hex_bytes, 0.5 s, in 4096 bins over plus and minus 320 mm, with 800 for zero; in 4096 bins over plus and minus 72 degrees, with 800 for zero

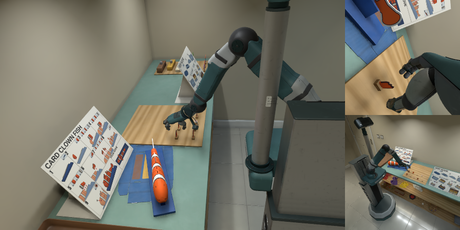R -49 736 1077, 1 88 47, -99 -6 13, 63, tips 15 8 124, 23 86 125, 6 86 125. Base. Camera 1637, -5 52 85, 100 9 0

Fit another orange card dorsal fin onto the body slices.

86D7FB8D4800800800B8A80187D80180079A80180179B805800800800
